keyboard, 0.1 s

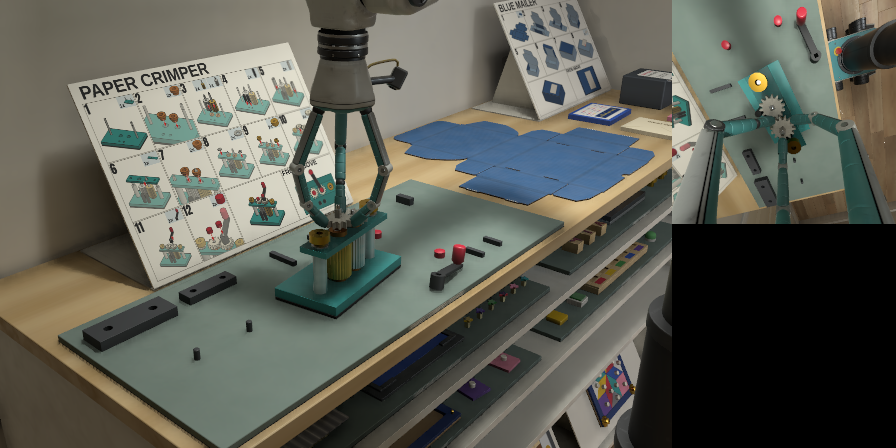R 2 367 862, -2 100 -1, 1 -1 -100, 30, tips 0 -22 198, 18 7 198, -21 10 199. Base. Camera 485, 0 40 92, 100 1 0

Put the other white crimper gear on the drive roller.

> x15
